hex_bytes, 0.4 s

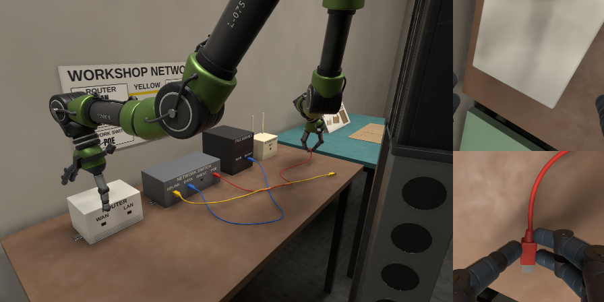R 415 447 1247, -4 100 5, -100 -4 -2, 10, tips 0 -14 145, 12 13 146, -12 13 146. L -383 365 657, -30 94 15, 84 34 -42, 126, tips 0 75 145, 12 -74 147, -12 -74 147. Base. Camera 514, 0 35 94, 100 0 0

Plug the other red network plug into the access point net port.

81399E8047E581E4CDFFF800800800800800800800800800800800800800800800000800800800800800800800800800800800800
